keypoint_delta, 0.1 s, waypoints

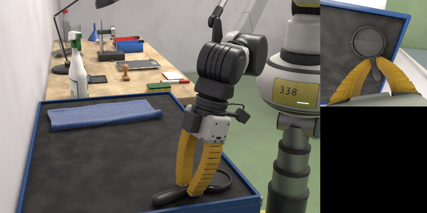R 57 413 625, -22 97 -14, 53 0 -85, 15. Camera 421, 0 35 94, 100 0 0

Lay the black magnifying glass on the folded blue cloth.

R487454520503499496498499504
